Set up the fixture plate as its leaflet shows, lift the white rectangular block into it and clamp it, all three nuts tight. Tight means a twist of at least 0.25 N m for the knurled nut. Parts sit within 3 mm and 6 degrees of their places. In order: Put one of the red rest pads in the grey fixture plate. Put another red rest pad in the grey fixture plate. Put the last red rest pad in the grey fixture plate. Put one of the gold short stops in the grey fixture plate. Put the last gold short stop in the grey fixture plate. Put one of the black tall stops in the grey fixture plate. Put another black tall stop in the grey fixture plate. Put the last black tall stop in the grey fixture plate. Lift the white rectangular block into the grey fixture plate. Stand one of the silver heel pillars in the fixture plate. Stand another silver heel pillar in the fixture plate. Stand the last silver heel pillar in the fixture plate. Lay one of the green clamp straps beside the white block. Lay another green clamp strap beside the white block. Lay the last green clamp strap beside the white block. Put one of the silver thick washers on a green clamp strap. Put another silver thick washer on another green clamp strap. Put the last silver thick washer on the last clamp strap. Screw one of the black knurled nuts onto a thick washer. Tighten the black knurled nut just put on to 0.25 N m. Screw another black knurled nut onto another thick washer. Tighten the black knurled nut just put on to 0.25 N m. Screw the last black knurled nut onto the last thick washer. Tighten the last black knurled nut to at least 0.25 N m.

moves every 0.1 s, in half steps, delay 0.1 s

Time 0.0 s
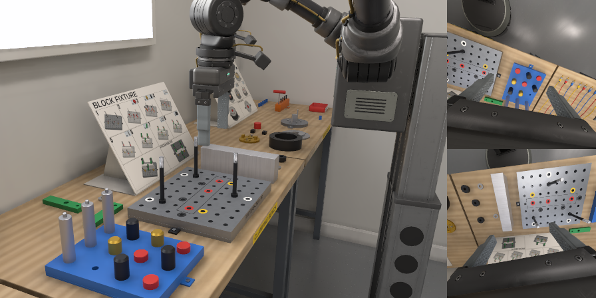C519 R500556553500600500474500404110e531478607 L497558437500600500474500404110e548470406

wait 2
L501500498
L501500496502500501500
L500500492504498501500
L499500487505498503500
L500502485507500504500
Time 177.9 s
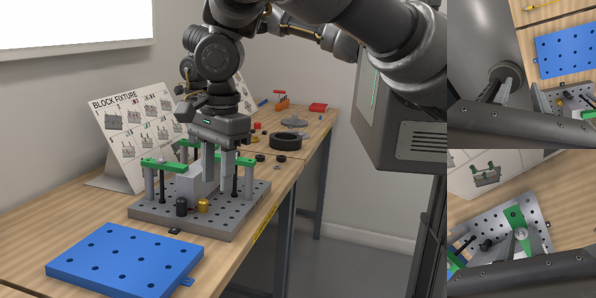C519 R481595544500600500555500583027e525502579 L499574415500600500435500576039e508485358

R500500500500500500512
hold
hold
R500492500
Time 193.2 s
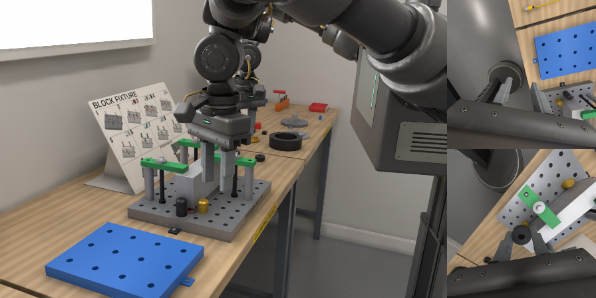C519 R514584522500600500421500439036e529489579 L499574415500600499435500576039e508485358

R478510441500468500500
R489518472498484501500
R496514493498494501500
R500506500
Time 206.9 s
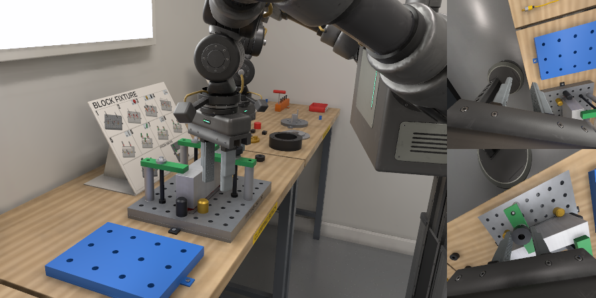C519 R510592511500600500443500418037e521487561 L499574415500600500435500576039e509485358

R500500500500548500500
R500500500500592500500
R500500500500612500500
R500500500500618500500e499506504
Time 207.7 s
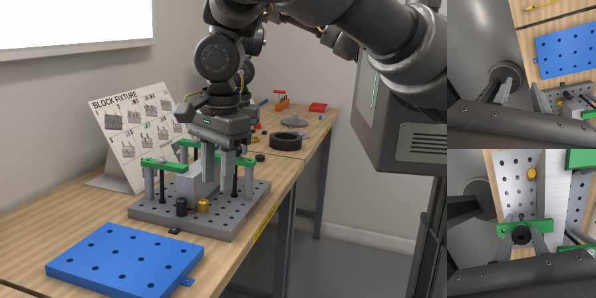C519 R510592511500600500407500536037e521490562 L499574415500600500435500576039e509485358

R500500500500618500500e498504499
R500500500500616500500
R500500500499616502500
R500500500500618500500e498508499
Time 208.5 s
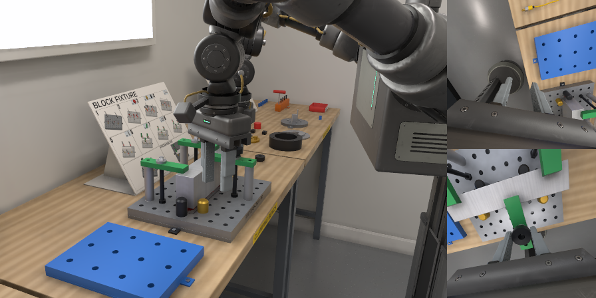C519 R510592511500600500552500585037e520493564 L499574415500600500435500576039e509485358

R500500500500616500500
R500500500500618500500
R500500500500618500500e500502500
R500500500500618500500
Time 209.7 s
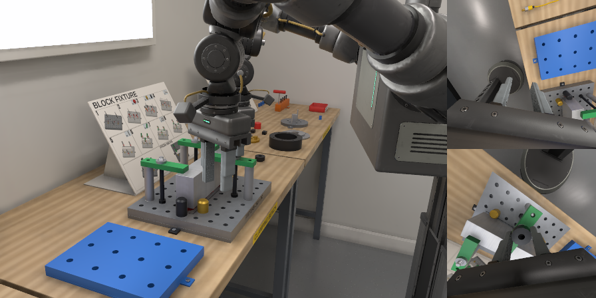C519 R510592511501600500542500409037e519498566 L499574415500600500435500576039e509485358

R500500500500498500514
R500500500500498500512
R500500500500500500500
hold
R500500500500492500500
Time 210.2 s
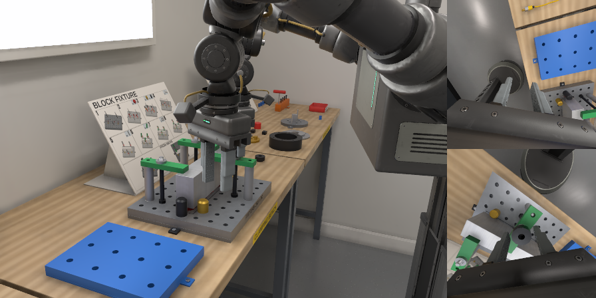C519 R510592511501600500542500409049e519498566 L499574415500600500435500576039e509485358

R500500500500452500500
R502500501500408500500e501490496
R502500501500386500500
R500500500500384500500
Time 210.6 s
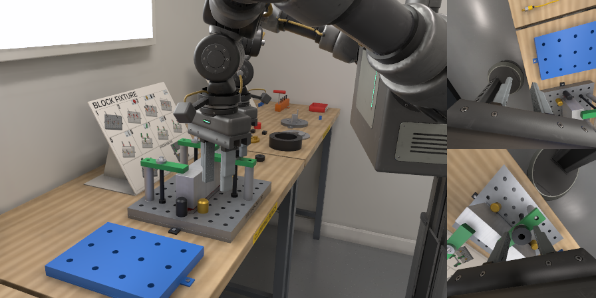C519 R510592511501600500571499429049e519497566 L499574415500600500435500576039e509485358

R500500500500384500500e501490490
R500498500500382500500
R500498500500382500500
R500500500500384500500
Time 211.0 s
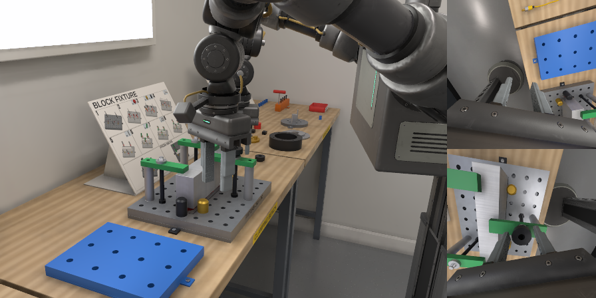C519 R510592511501600500600499509049e519495564 L499574415500600500435500576039e509485358

R500500500500384500500e502490494
R500500500500384500500
R500500500500382500500
R500500500500384500500e502490494
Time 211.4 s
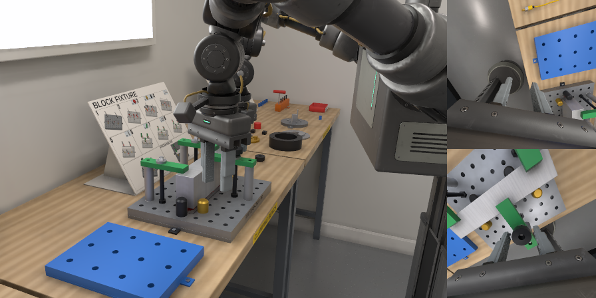C519 R510592511500600501557499582049e520494564 L499574415500600500435500576039e509485358

R500500500500384500500
R500498500500384500500
R500498500500382500500e502490499
R500500500500384500500
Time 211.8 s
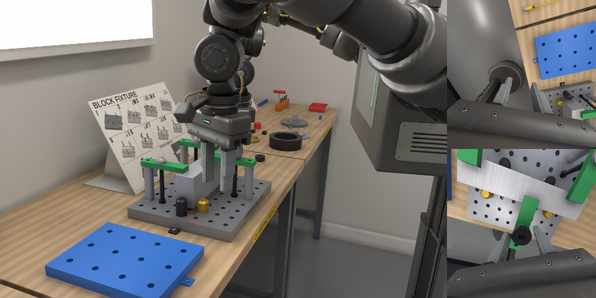C519 R510592511500600501474499597049e520492563 L499574415500600500435500576039e509485358

R500500500500384500500
R500500500498384499500e504492499
R500500500498382499500
R502500501500384500500
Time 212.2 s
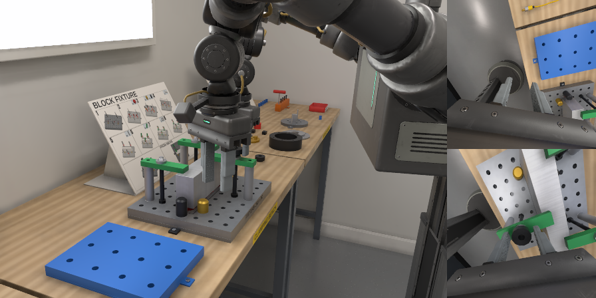C519 R510592511500600500409500542049e520490562 L499574415500600500435500576039e509485358

R502500501500384500500e502490494
R500500500500384500500
R500498500500384500500
R500500500500392500476
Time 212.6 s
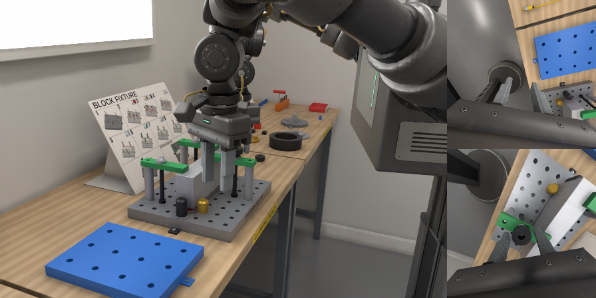C519 R510592511500600499409500458049e521488561 L499574415500600500435500576039e509485358

R500500500500430500500
hold
hold
R500500500500508500500
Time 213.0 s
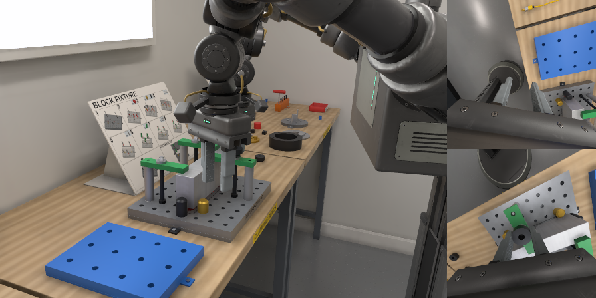C519 R510592511500600499443500418035e521488561 L499574415500600500435500576039e508485358

R500500500500548500500e502498501
R500500500500592500500
R500500500500614500500
R500500500500618500500e497506503
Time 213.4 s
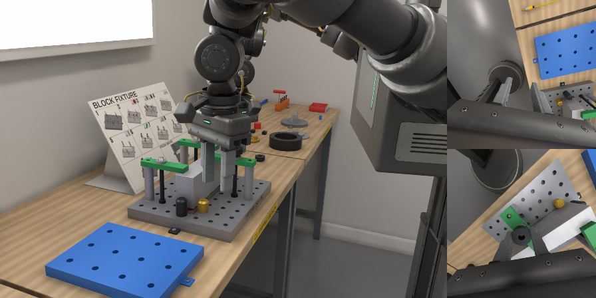C519 R510592511500600499418500442035e521488561 L499574415500600500435500576039e509485358

R500500500500618500500
R500500500500616500500
R500500500500616500500e499506504
R500500500500618500500
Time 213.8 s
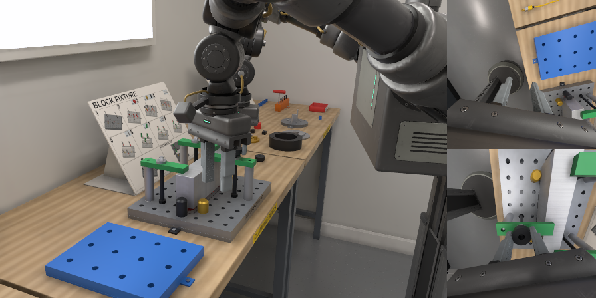C519 R510592511500600500403500526035e520490562 L499574415500600500435500576039e509485358

R500500500500616500500
R500500500500618500500e498506499
R500500500500616500500
R500500500500618500500
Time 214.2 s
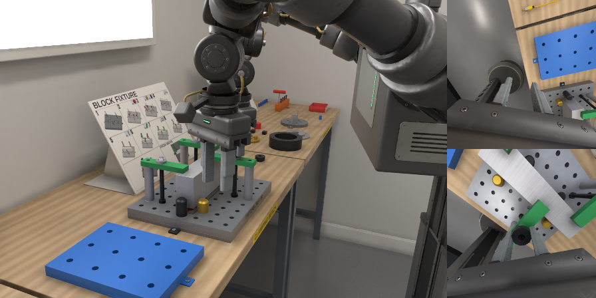C519 R510592511500600500457500590035e520492563 L499574415500600500435500576039e509485358

R500500500500616500500
R500500500500616500500e499504498
R500500500500616500500
R500500500500618500500
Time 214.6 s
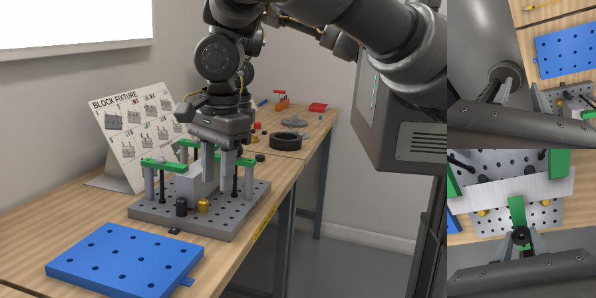C519 R510592511500600500541500591035e520493564 L499574415500600500435500576039e509485358

R500500500500618500500
R500500500500616500500e499504502
R500500500500616500500
R501500498500616500500
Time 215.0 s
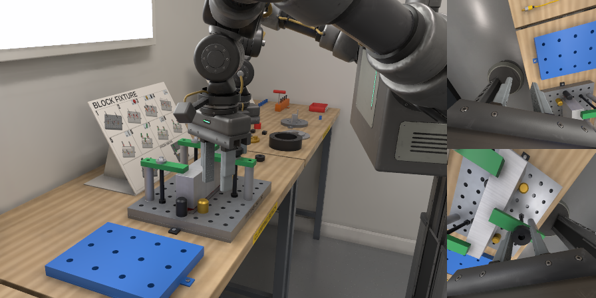C519 R510592511500600500597500526035e519495564 L499574415500600500435500576039e509485358

R501500498500618500500
R501500498500618500500e499504498
R501500498500618500500
R500500500500608500500
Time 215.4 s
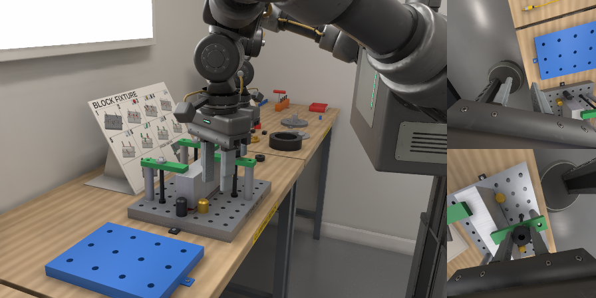C519 R510592511501600500582500443035e519497565 L499574415500600500435500576039e509485358

R500500500500568500500
hold
R500500500500504500500
hold
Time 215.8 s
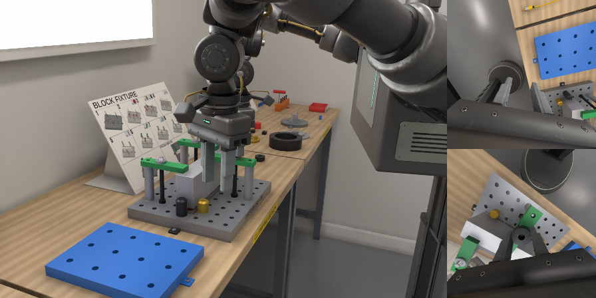C519 R510593511501600500542500409035e519499566 L499574415500600500435500576039e509485358

R500500500500500500514
hold
hold
hold
R500500500500492500500
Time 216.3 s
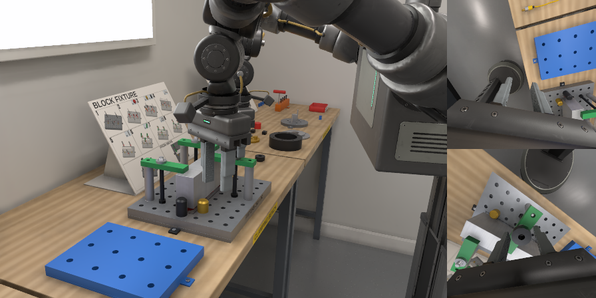C519 R510593511501600500542500409049e519499566 L499574415500600500435500576039e509485358

R500500500500452500500
R500500500500408500500e502488494
R500498500500388500500
R501498498500382500500
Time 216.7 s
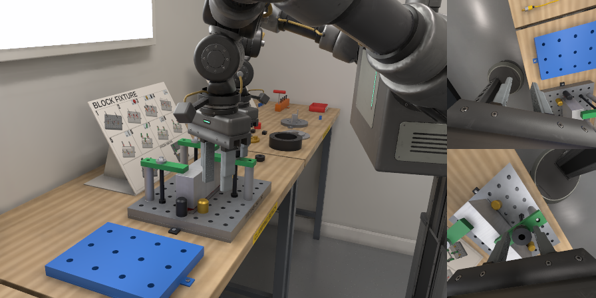C519 R510593511501600500578500437049e519498565 L499574415500600500435500576039e509485358

R500500500500382500500
R499500502500384500500e502488494
R499500502500384500500
R500498500500384500500
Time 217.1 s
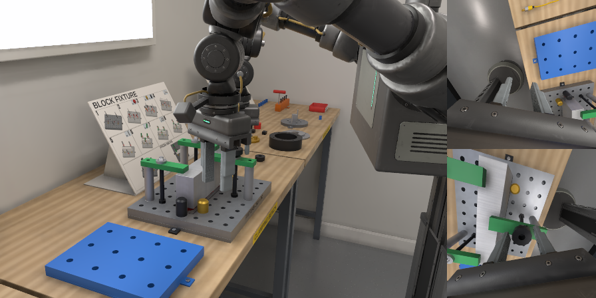C519 R510592511500600500598499520049e519496565 L499574415500600500435500576039e509485358

R502500501500384500500e502490494
R500500500500382500500
R501500498500382500500
R500500500500382500500
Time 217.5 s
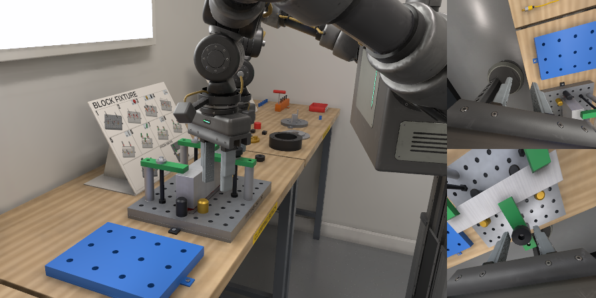C519 R510593511500600501548499588049e519494564 L499574415500600500435500576039e508485358

R500500500500384500500e503490497
R500498500500384500500
R500498500500384500500
R500500500500384500500e502490499
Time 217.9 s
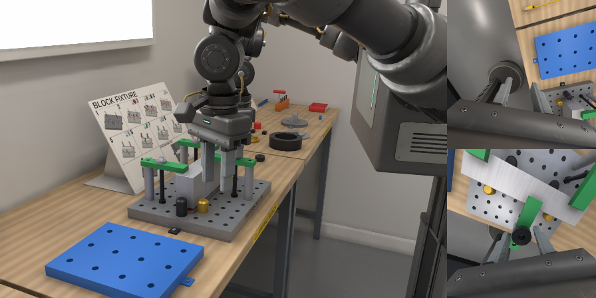C519 R510592511500600500464499593049e520492563 L499574415500600500435500576039e509485358

R500500500500382500500
R500500500500384500500
R500500500500384500500e502492499
R500500500500384500500
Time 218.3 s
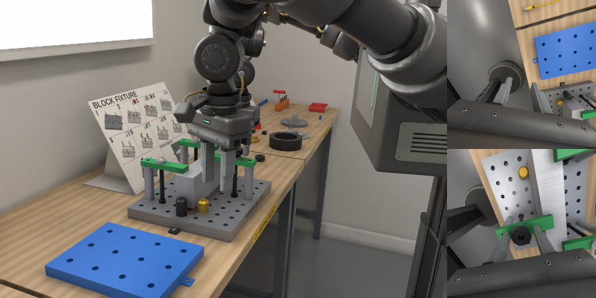C519 R510593511499600500405499532049e520491562 L499574415500600500435500576039e509485358

R502500501500382500500
R502500501501384498500e502488499
R500498500501384498500
R498498499500392500476
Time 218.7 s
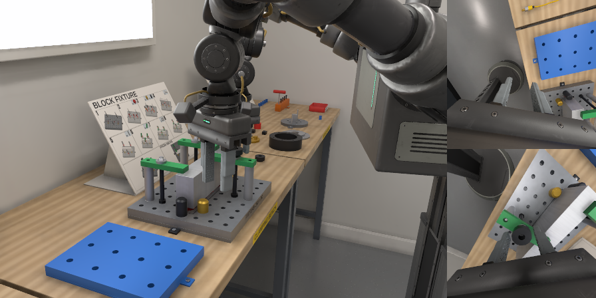C519 R510592511500600500415500448049e521489561 L499574415500600500435500576039e509485358

R500500500500432500500
R502500501500476500500
hold
R500500500500508500500
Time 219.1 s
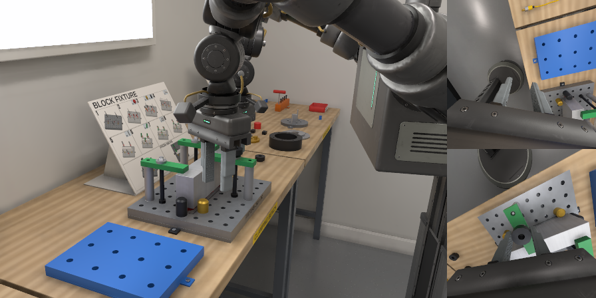C519 R510592511500600500443500418037e521488561 L499574415500600500435500576039e509485358

R500500500500548500500e500500500
R500500500500592500500
R500500500500612500500
R500500500499614502500e499506504
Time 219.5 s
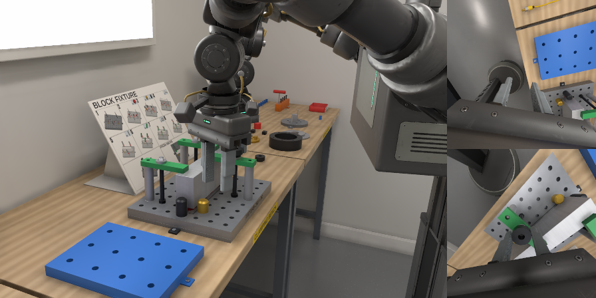C519 R510592511500600500412500452037e521489561 L499574415500600500435500576039e509485358

R500500500499614502500
R500500500499614502500
R500500500499616502500e499506502
R500500500499616502500
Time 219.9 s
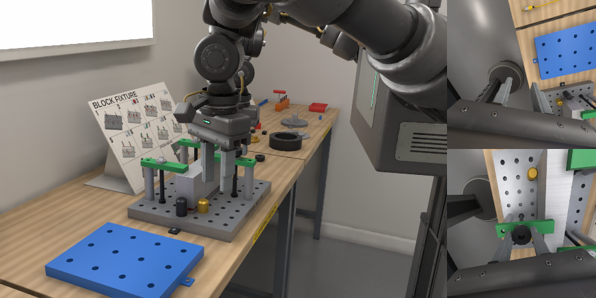C519 R510592511500600500406500534037e520491562 L499574415500600500435500576039e509485358

R500500500499616502500
R500500500499616502500e498506501
R500500500500614500500
R500500500500616500500
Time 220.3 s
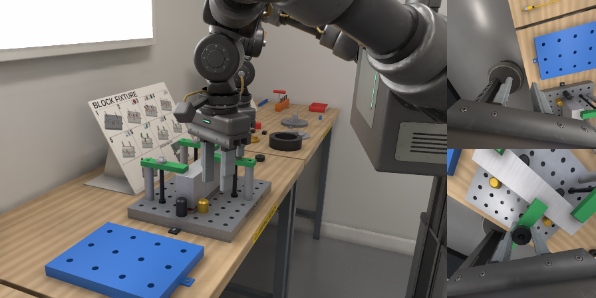C519 R510593511500600500464500593037e520492563 L499574415500600500435500576039e509485358

R500500500500618500500
R500500500500616500500e499504498
R500500500500614500500
R500500500500618500500
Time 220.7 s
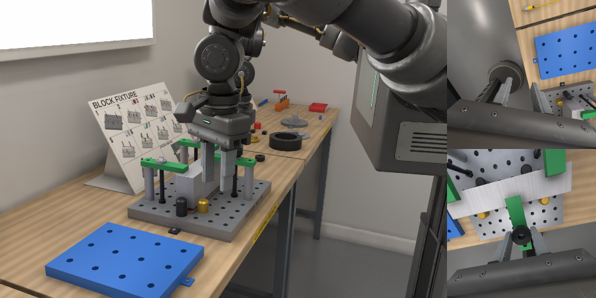C519 R510593511500600500548500588037e520494564 L499574415500600500435500576039e509485358

R500500500500616500500
R500500500500614500500e499504498
R500500500500614500500
R500500500500618500500
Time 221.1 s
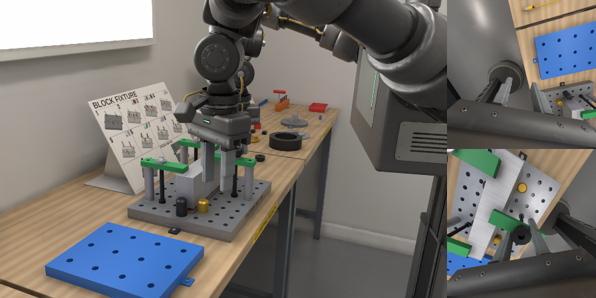C519 R510593511500600500598500521037e519495564 L499574415500600500435500576039e509485358

R500500500500616500500
R500500500500608500500e499504502
R500500500500568500500
hold
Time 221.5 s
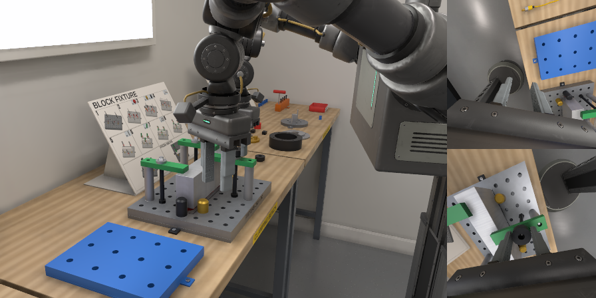C519 R510593511501600500584500445037e519497565 L499574415500600500435500576039e509485358

R500500500500506500500
hold
R500500500500504500514
R500500500500502500512
R500500500500502500500
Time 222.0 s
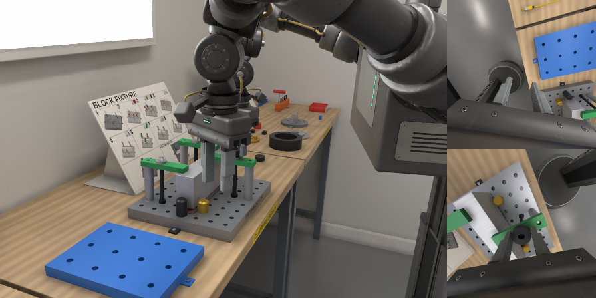C519 R510593511501600500581500442037e519497565 L499574415500600500435500576039e509485358

hold
R500498500
R502488501
R501472502
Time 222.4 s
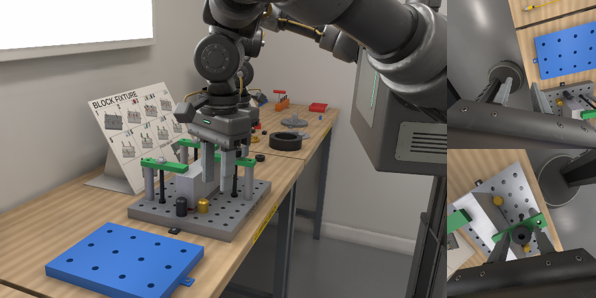C519 R510593511501600500581500441049e519497565 L499574415500600500435500576039e509485358

R500448515500494500500
R502434532500484500506
R503450567500466500500
R502474602500450500500e558482586
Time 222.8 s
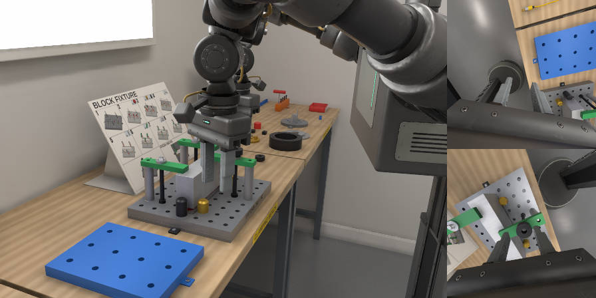C519 R510583514500600500584500445049e523490569 L499574414500600500435500576039e509485358

R503492621500442500500e566496594
R503498623501440498500e567506590
R503500623501440498500e571512585
R503500621500440500500e574512579
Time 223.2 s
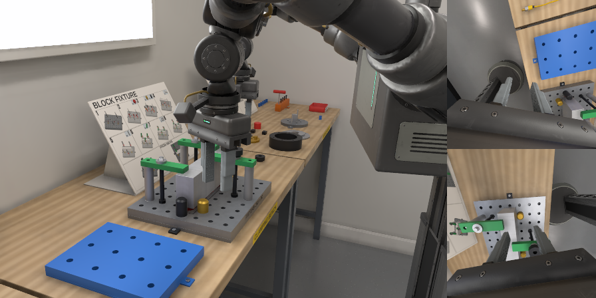C519 R511579538500600500599500483049e537489588 L499574415500600500435500576039e509485358

R505500621502438501500
R505500623502438501500
R504500625502438501500
R503500623502438501500
